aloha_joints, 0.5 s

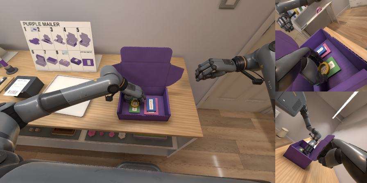R joints 21 51 2 90 123 -94 -69, 517 -256 993, -2 57 -82, -2 82 57, 0, tips 15 48 122, 24 53 125, 6 53 125, -13 52 121. L joints 34 53 -52 121 72 -58 -26, 452 44 849, 3 0 -100, -6 100 0, 35, tips 17 -20 123, 26 -72 124, 6 -70 124, -14 -66 121. Torso joints 654. Base. Camera 123 6 1399, 59 5 -81, 8 -100 0
[0.593, 0.927, -0.912, 2.116, 1.260, -1.008, -0.453, 0.37, 0.017, -0.020, 0.123, 0.026, -0.072, 0.124, 0.006, -0.070, 0.124, -0.014, -0.066, 0.121, 0.368, 0.882, 0.034, 1.566, 2.146, -1.633, -1.196, 0.00, 0.015, 0.048, 0.122, 0.024, 0.053, 0.125, 0.006, 0.053, 0.125, -0.013, 0.052, 0.121, 0.654, 0.000, 0.000, 0.000]

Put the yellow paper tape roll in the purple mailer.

[0.593, 0.926, -0.914, 2.115, 1.259, -1.008, -0.453, 0.40, 0.016, -0.018, 0.123, 0.026, -0.075, 0.125, 0.006, -0.072, 0.125, -0.014, -0.068, 0.121, 0.369, 0.882, 0.033, 1.564, 2.146, -1.634, -1.196, 0.00, 0.018, 0.060, 0.117, 0.023, 0.041, 0.120, 0.006, 0.046, 0.122, -0.013, 0.052, 0.121, 0.654, 0.000, 0.000, 0.000]
